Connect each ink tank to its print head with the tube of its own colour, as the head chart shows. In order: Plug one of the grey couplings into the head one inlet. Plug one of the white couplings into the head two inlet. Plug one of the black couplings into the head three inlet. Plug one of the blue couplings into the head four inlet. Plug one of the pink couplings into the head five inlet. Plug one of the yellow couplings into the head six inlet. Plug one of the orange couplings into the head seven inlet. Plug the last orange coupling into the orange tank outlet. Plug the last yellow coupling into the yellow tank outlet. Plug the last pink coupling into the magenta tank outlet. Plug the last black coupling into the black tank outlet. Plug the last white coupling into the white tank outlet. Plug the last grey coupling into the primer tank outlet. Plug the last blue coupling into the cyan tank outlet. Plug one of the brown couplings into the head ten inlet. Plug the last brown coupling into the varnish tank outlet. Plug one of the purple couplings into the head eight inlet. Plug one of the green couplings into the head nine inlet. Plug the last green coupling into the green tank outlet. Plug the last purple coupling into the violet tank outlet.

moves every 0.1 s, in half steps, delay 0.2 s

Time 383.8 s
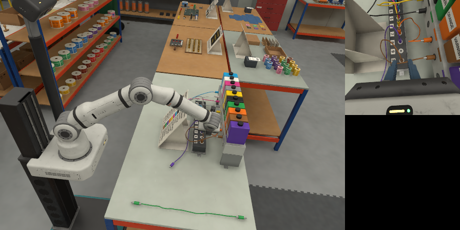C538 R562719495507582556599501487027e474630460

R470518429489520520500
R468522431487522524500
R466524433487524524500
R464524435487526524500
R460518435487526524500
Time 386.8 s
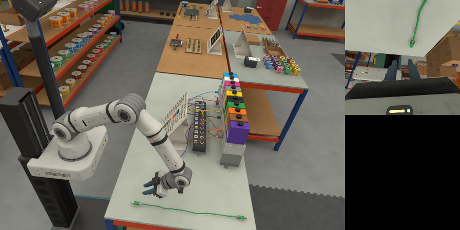C538 R477740412424564512493510401027e467630427

R475536483488504514500
R486548492494502508500
R494544496
R498532500498500500500
R498516500
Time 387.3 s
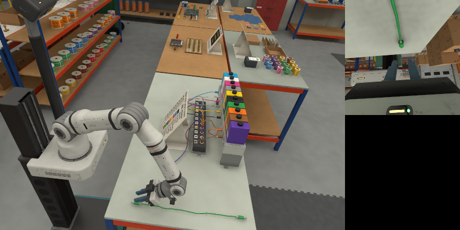C538 R471750408418557509489500401027e471639423

hold
R500500500
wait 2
R500504502
R500510502
R500518502
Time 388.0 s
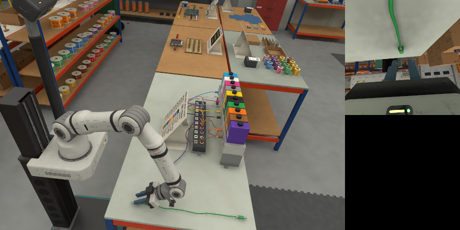C538 R471752408418557509489499401027e472641423

R500524500502500500500
R500528500
R498528500
R498522500
R500514500
